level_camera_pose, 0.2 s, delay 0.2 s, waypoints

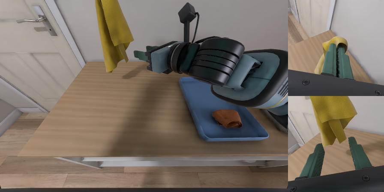R -1 143 323, -65 21 73, 75 0 67, 44. L -112 -42 407, -63 51 58, 67 -1 74, 2. Base. Head 0 49. Camera 1145, 0 75 66, 100 0 0
R500536331435521573575500567044 L472490352437551558567499574002 B500500500 E500500

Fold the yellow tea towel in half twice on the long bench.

L472490351435552555555483582001 E496499
